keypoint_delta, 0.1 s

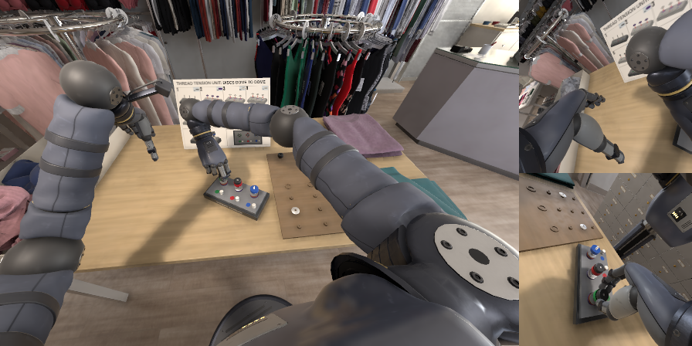R -134 458 415, -1 100 -1, 56 0 -83, 17, tips 16 31 124, 24 63 125, 7 64 124, -11 42 56, -22 42 51. L -305 309 391, 0 100 0, 47 0 -88, 96, tips 15 12 123, 21 -106 124, 4 -106 125, -13 -107 122, -28 -104 102. Base. Camera 546, 0 74 67, 100 0 0

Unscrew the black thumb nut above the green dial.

R500499499504500497499500504t500500500i500501501m500500500r500500500l500500500 L500500500 B500500500
